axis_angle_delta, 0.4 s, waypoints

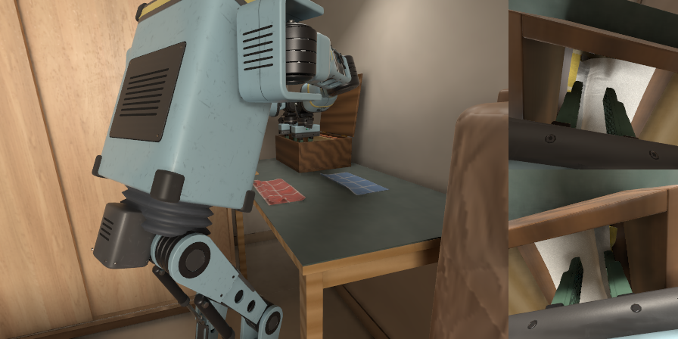R 574 30 846, 0 0 -100, -82 57 0, 28. L 664 166 844, 0 0 -100, 82 -57 0, 28. Base. Camera -419 -574 1073, 71 66 -24, 67 -74 -6

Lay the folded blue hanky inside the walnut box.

right position: 0.5 -0.5 9.2
left position: 0.6 -0.4 9.0; rotation: -0.81 0.42 -0.40 0.1
base: 0.0 0.0 0.0
